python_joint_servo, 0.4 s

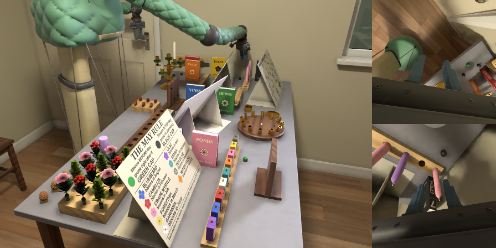R joints 52 33 -52 62 -133 73 36, 997 -389 177, 26 -7 -96, 26 97 0, 36. L joints 41 64 -62 132 63 -90 -54, 525 282 292, 0 0 -100, 89 -45 1, 36. Torso joints 939. Base. Camera -764 -1639 750, 60 64 -47, 73 -68 0
right.servo_j([0.901, 0.575, -0.913, 1.083, -2.327, 1.279, 0.629])
right.gripper.move(0.036)
left.servo_j([0.720, 1.115, -1.090, 2.312, 1.102, -1.568, -0.935])
left.gripper.move(0.036)
torso.move(0.939)
base.move(0.000, 0.000, 0.000)

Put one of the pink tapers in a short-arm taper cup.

right.servo_j([0.913, 0.552, -0.918, 1.027, -2.331, 1.252, 0.604])
left.servo_j([0.720, 1.115, -1.090, 2.310, 1.103, -1.568, -0.936])
